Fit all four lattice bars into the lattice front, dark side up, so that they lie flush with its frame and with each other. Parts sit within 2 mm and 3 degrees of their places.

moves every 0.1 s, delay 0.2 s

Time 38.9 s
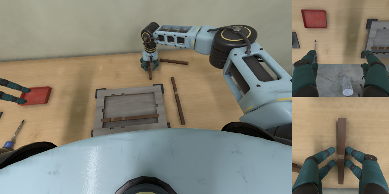C566 R502635362505600501401505484024t519480631i519520631m481520631r481479631e557557311 L385573280496600506599503513112t519566631i519434631m481434631r481566631e390506206 E494566

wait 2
Rt500504500i500495500m500495500r500504500
hold
Rr500504500
Rt500504500i500495500m500495500r500504500
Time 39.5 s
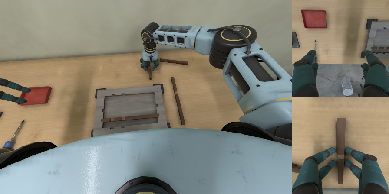C566 R501635362505600501401505484019t519483631i519518631m481517631r481482631e557558311 L385573280496600506599503513112t519566631i519434631m481434631r481566631e390506206 E494566

Ri500495500m500495500r500504500
Rt500504500i500495500m500495500r500504500
Rt500501500i500496499m500496499r500503499
Rt500506497i500488495m500488495r500512495
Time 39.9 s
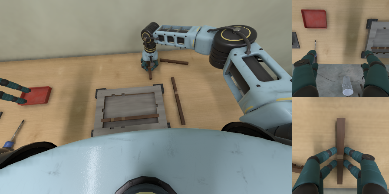C566 R502634362504600501401505484013t519486631i519515632m481514632r481485631e557557311 L385573280496600506599503513112t519566631i519434631m481434631r481566631e390506206 E494566

Rt500512495i500480491m500480490r500520491
Rt500514493i500478489m500478488r500522489
Rt500513494m500479489r500521490
hold
Rt500512495
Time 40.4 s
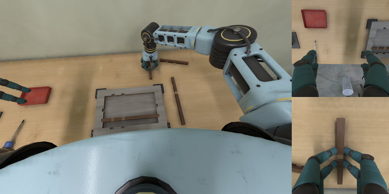C566 R502635362505600501401505484010t519487630i519513631m481512631r481486630e557558311 L385573280496600506599503513112t519566631i519434631m481434631r481566631e390506206 E494566

hold
R502500499
R502499499500498500500
R502497499501496500500
R502494499501493500500
R501491498500489500500
R501489498500484500500
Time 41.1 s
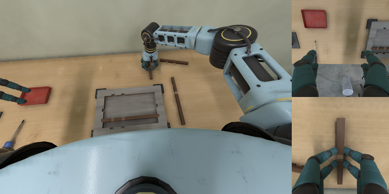C566 R502634362505600502402505481010t519487630i519513630m481512631r481486630e558557311 L385573280496600506599503513112t519566631i519434631m481434631r481566631e390506205 E494566

R500487499500479500500
R500484499500477500500
R500482500500475500500
R500479499500475500500
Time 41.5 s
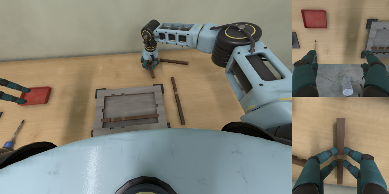C566 R501631361504600503407505463010t519487630i519513630m481512631r481486630e559555311 L385573280496600506599503513112t519566631i519434631m481434631r481566631e390506205 E494566

R500476497500475500500
R498474494500475500500
R496473492500475500500
R492475488501475500500
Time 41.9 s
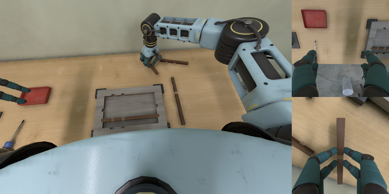C566 R500624360503600504422505438010t519487630i519513630m481512631r481486630e560552311 L385573280496600506599503513112t519566631i519434631m481434631r481566631e390506205 E494566

R489477483500475500500
R485480479500475500500
R482484475500475500500
R479489473500475499500
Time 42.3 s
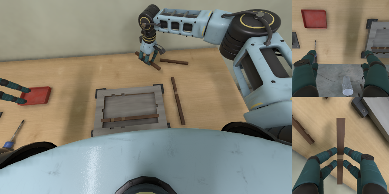C566 R498616357502600506441506420010t519487630i519513630m481512631r481486630e561548311 L385573280496600506599503513112t519566631i519434631m481434631r481566631e390506205 E494566

R477493471500475499500
R476495468500475500500
R475495466500475500500
R475497465500474500500
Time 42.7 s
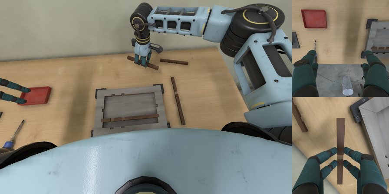C566 R490612348501600506467506406010t519487630i519513630m481512631r481486630e560546311 L385573280496600506599503513112t519566631i519434631m481434631r481566631e390506205 E494566

R475498465500474500500e485496500
R475500466500475500500
R476501466500475500500
R477502466499475500500
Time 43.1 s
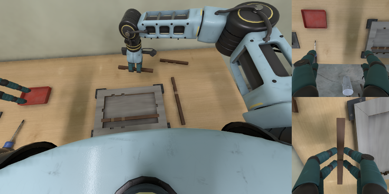C566 R482611336500600507496507400010t519487630i519513630m481512631r481486630e556545312 L385573280496600506599503513112t519566631i519434631m481434631r481566631e390506205 E494566

R478503466499475500500
R478504467500475500500
R479504467500475500500
R479504468500475500500
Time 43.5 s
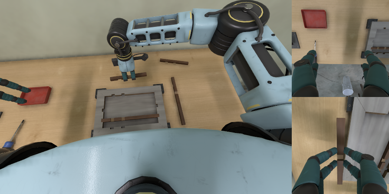C566 R473612323498600506529506404010t519487630i519513630m481512631r481486630e548545311 L385573280496600506599503513112t519566631i519434631m481434631r481566631e390506206 E494566

R479505469500475500500
R480506470500475500500
R481506470500475500500
R483505471500475500500
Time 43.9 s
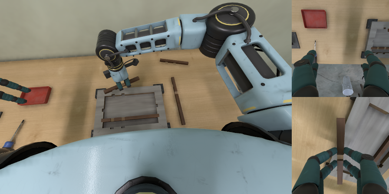C566 R466613314497600506552506415010t519487630i519513630m481512631r481486630e543546311 L385573280496600506599503513112t519566631i519434631m481434631r481566631e390506206 E494566

R485505473500475500500
R487506475500475500500
R489507476500475500500
R491507477500474500500
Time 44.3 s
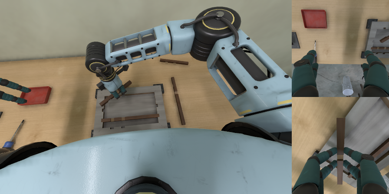C566 R460616304496600505575506434010t519487630i519513630m481512631r481486630e537547309 L385573280496600506599503513112t519566631i519434631m481434631r481566631e390506206 E494566

R493508480500474500500
R494508482500475500500
R496508485500475500500
R497507487500475501500
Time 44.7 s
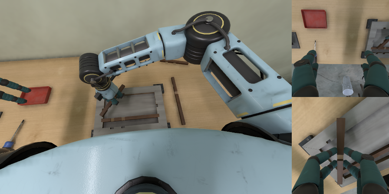C566 R457618296495600503591506459010t519487630i519513630m481512631r481486630e532549308 L385573280496600506599503513112t519566631i519434631m481434631r481566631e390506206 E494566

R498507490500475500500
R499507492500476500500
R499506493501478500500
R499504495501482500500
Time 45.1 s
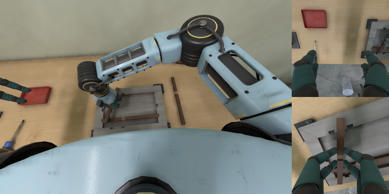C566 R456621291494600502599506487010t519487630i519513630m481512631r481486630e530550307 L385573280496600506599503513112t519566631i519434631m481434631r481566631e390506206 E494566

R500502496500486500500
R500500498500491500500
hold
R501499499
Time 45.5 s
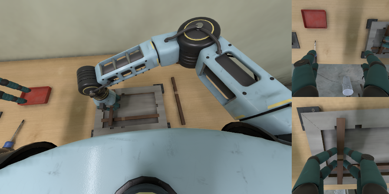C566 R456623290495600501599505512010t519487630i519513630m481512631r481486630e529551306 L385573280496600506599503513112t519566631i519434631m481434631r481566631e390506206 E494566

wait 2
R501500499
R501501498
R501504497
R502505496
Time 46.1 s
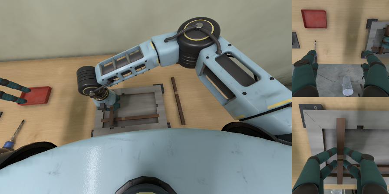C566 R456623290495600501599505514010t519487630i519513630m481512631r481486630e529551306 L385573280496600506599503513112t519566631i519434631m481434631r481566631e390506206 E494566

R502505496
R502504497
hold
hold
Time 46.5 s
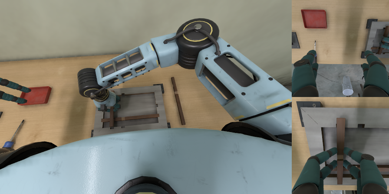C566 R456624289495600501599505514010t519487630i519513630m481512631r481486630e528551306 L385573280496600506599503513112t519566631i519434631m481434631r481566631e390506206 E494566

hold
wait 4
R502500498
R502501497
R501501497500499500500
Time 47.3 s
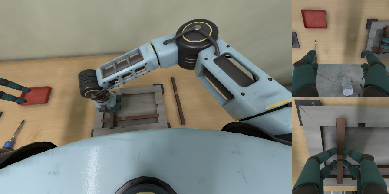C566 R456625289495600501599505514010t519487630i519513630m481512631r481486630e528552306 L385573280496600506599503513112t519566631i519434631m481434631r481566631e390506206 E494566

R500501497
R499501498
R499502499
R499501500
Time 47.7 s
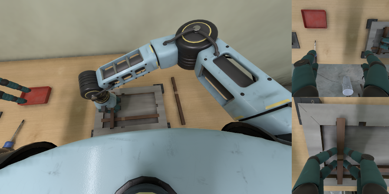C566 R456626288495600501599505515010t519487630i519513630m481512631r481486630e528552306 L385573280496600506599503513112t519566631i519434631m481434631r481566631e390506206 E494566

hold
Rm500479489r500522489
hold
hold
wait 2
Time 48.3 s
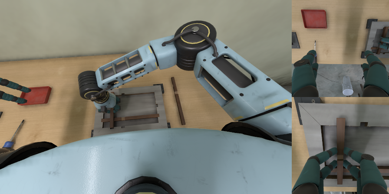C566 R456626288495600501599505515010t519487630i519513630m481512631r481486630e527552306 L385573280496600506599503513112t519566631i519434631m481434631r481566631e390506206 E494566

R500500499
hold
R500501499
R500501499
hold
R501501498
hold
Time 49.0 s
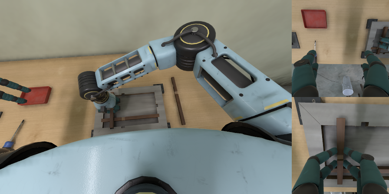C566 R455627288495600501599505515010t519487630i519513630m481512631r481486630e527552306 L385573280496600506599503513112t519566631i519434631m481434631r481566631e390506206 E494566

R501501499
hold
hold
hold
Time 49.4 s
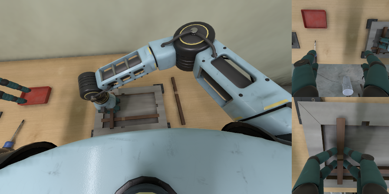C566 R455627288495600501599505515010t519487630i519513630m481512631r481486630e527553305 L385573280496600506599503513112t519566631i519434631m481434631r481566631e390506206 E494566

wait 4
R501499499
R501499498
hold
R502500497
hold
R502500497
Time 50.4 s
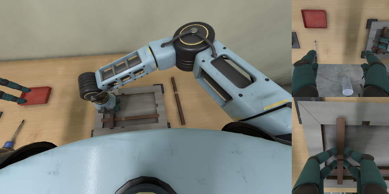C566 R455627288495600501599505515010t519487630i519513630m481513631r481486630e527553305 L385573280496600506599503513112t519566631i519434631m481434631r481566631e390506206 E494566

hold
hold
hold
hold
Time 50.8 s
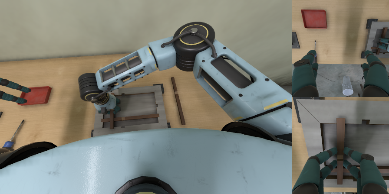C566 R456627287495600501599505515010t519487630i519513630m481512631r481486630e527553305 L385573280496600506599503513112t519566631i519434631m481434631r481566631e390506206 E494566

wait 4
R502500499
hold
R502501499500501500500
hold
R502501499
hold
R501501499
hold
hold
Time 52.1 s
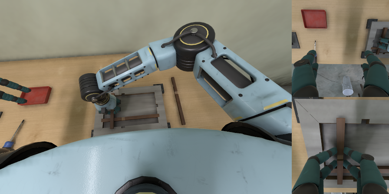C566 R456628287495600501599505514010t519487630i519513630m481512630r481486630e527553306 L385573280496600506599503513112t519566631i519434631m481434631r481566631e390506206 E494566

hold
hold
hold
hold
hold
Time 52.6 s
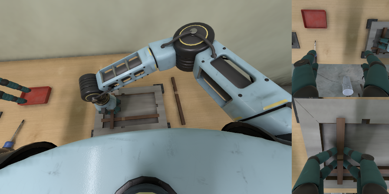C566 R456628287495600501599505514010t519487630i519513630m481512630r481486630e527553305 L385573280496600506599503513112t519566631i519434631m481434631r481566631e390506206 E494566

hold
hold
R502500498
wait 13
R502501499
hold
R503502499
R503503499
R502503499t500511496i500480491
R502504499
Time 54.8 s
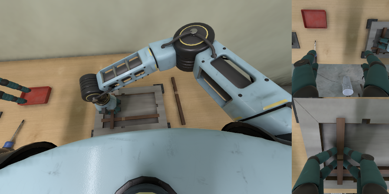C566 R456628287495600500599505514010t519487630i519513630m481512630r481486630e527553305 L385573280496600506599503513112t519566631i519434631m481434631r481566631e390506206 E494566

hold
R501503499
R501503499500500500500
hold
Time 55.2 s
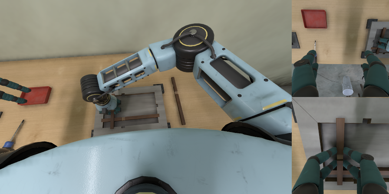C566 R456629287495600500599505514010t519486630i519513630m481512630r481486630e527554305 L385573280496600506599503513112t519566631i519434631m481434631r481566631e390506206 E494566

R501502499
hold
hold
hold
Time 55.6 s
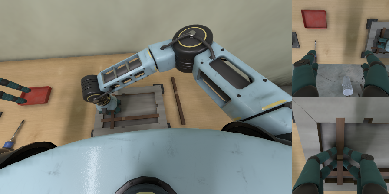C566 R456630287495600500599505514010t519486630i519513630m481512630r481486630e527554305 L385573280496600506599503513112t519566631i519434631m481434631r481566631e390506206 E494566

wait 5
R501501499
hold
hold
hold
Rt500506498i500490496m500489496r500512495
Rt500499500i500499500m500499500r500499500
Rt500498500i500502500m500502500r500498500
Rt500496500i500504500m500504500r500496500
Ri500504500m500504500
hold
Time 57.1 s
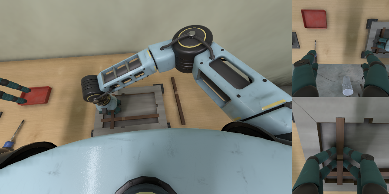C566 R456630287495600500599505514014t519484631i519514631m481513630r481484631e527554305 L385573280496600506599503513112t519566631i519434631m481434631r481566631e390506206 E494566

Ri500503500m500503500
Rr500497500
Rm500503500
Rr500497501
Ri500502501m500502501
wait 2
R501500500
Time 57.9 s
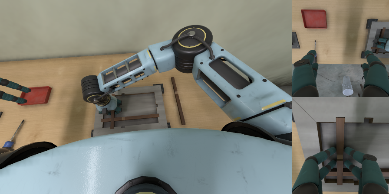C566 R456630287495600500599505514020t519482630i519518631m481517630r481481630e527554305 L385573280496600506599503513112t519566631i519434631m481434631r481566631e390506206 E494566

R501498500
R501495499
R502490499
R501484498m500501500r500501500
R501480498t500499500
R502475498m500501500r500501500
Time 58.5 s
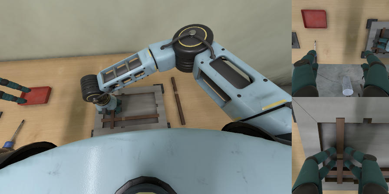C566 R456628287495600500599505514021t519482630i519519631m481518631r481480631e527553306 L385573280496600506599503513112t519566631i519434631m481434631r481566631e390506206 E494566

R504471501i500501500m500501500r500499500
R511469503r500499500
R519469505t500499501
R531474507
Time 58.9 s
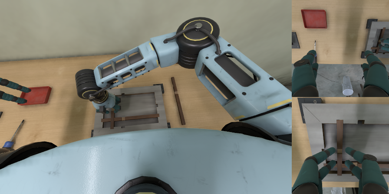C566 R456621287495600500599505514022t519481630i519519631m481519631r481481631e528550306 L385573280496600506599503513112t519566631i519434631m481434631r481566631e390506206 E494566

R540481510
R549488512
R554493513499500499500
R558498514
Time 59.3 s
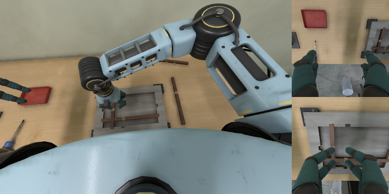C566 R467612290494600501599506514024t519480631i519520631m481520631r481480631e542544310 L385573280497600506599503513112t519566631i519434631m481434631r481566631e390506206 E494566

R560500514
R561502514
R561503514
R561506515e560497487
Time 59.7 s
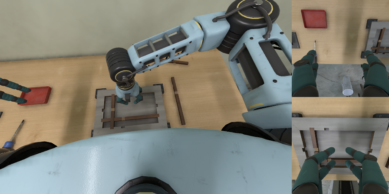C566 R485611295494600500599506514024t519480631i519520631m481520631r481480631e562543311 L385573280497600506599503513112t519566631i519434631m481434631r481566631e390506206 E494566

R562508515 Le499499501
R561507514
R559506512
R556507511
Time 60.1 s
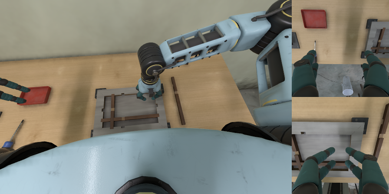C566 R510610304494600500599506513024t519480631i519520631m481520631r481480631e587539309 L390570284497600506599503512112t519566631i519434631m481434631r481566631e394504210 E494566

R553509510
R548511508
R543513505
R538514502500501499500
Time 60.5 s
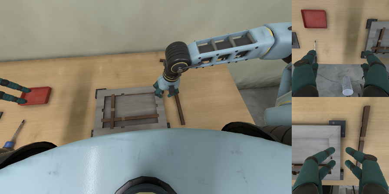C566 R521615304494600500599506514024t519480631i519520631m481520631r481480631e595543298 L384573280497600506599503513112t519566631i519434631m481434631r481566631e389506206 E494566

R533514500
R527515498
R521515497
R514514496
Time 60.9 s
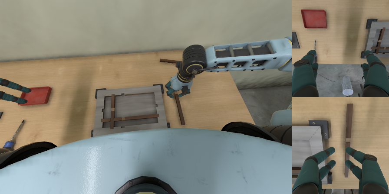C566 R535619305494600500599506513024t519480631i519520631m481520631r481480631e606545289 L384573280496600506599503513112t519566631i519434631m481434631r481566631e389506206 E494566

R508512496
R504509496
R503506497500500500500
hold
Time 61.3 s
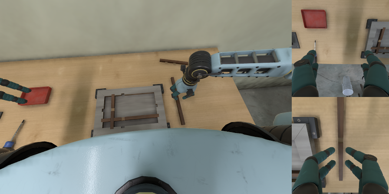C566 R540624304495600500599505513024t519480631i519520631m481520631r481480631e609548285 L384573280496600506599503513112t519566631i519434631m481434631r481566631e389506206 E494566

R501501499
hold
hold
hold
